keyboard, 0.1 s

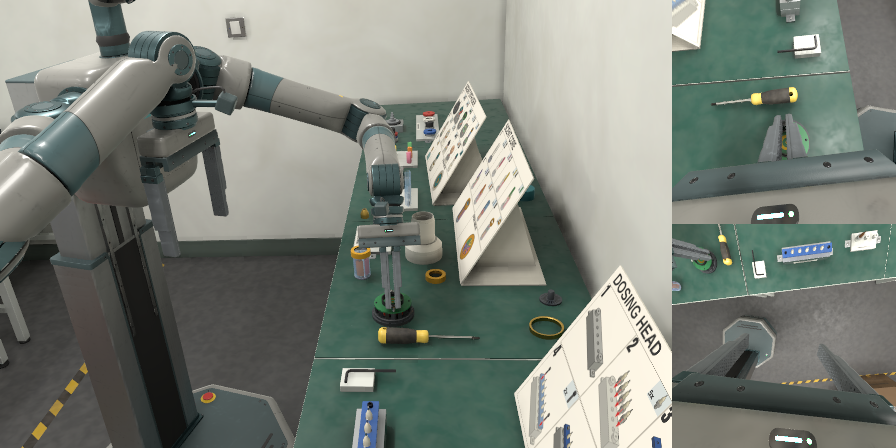R -251 404 859, 0 100 0, -37 0 -93, 128. L 58 726 1098, -2 88 -48, -100 0 4, 8. Base. Camera 780, -4 44 90, 100 9 0

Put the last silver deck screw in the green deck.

L> x8
